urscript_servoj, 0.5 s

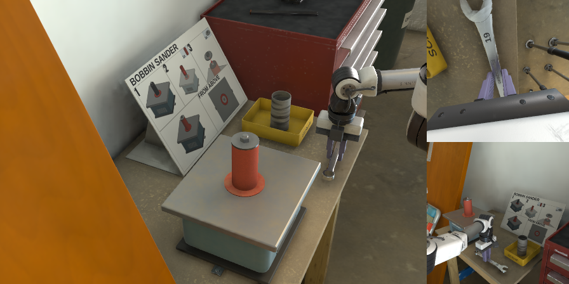R joints 112 85 -105 135 -104 84 -71, 477 -226 33, 0 0 -100, -99 -11 0, 19. Torso joints 606. Base. Camera 250 823 877, 40 -69 -61, -88 -48 -3
servoj([1.9511, 1.4799, -1.8256, 2.3581, -1.8141, 1.4591, -1.2445])
rq_move(212)
set_torso([0.606])
set_base([0.000, 0.000, 0.0000])

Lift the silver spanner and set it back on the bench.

servoj([1.9447, 1.4752, -1.8439, 2.3507, -1.8314, 1.4526, -1.2458])
rq_move(255)
set_base([0.000, 0.000, -0.0004])
